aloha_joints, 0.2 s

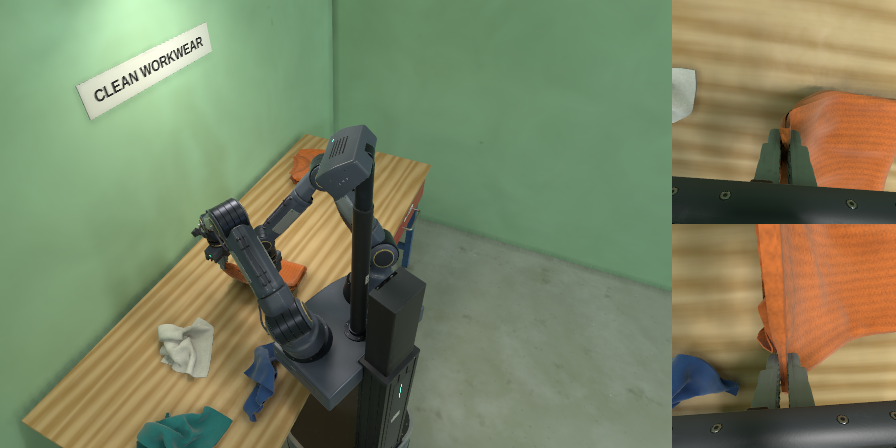R joints -50 46 -6 107 -14 42 37, 335 70 962, 1 0 -100, 35 -94 0, 7. L joints -22 47 -19 87 -8 51 34, 526 141 960, 0 0 -100, 35 -94 0, 6. Torso joints 580. Base. Camera -555 621 2184, 52 -52 -68, -71 -70 -1
[-0.376, 0.812, -0.326, 1.522, -0.146, 0.892, 0.590, 0.06, -0.874, 0.802, -0.112, 1.867, -0.253, 0.736, 0.642, 0.06, 0.580, 0.000, 0.000, 0.000]

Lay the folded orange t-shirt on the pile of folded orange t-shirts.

[-0.426, 0.786, -0.325, 1.462, -0.139, 0.993, 0.627, 0.04, -0.848, 0.698, -0.109, 1.879, -0.255, 0.822, 0.592, 0.04, 0.580, 0.000, 0.000, 0.000]
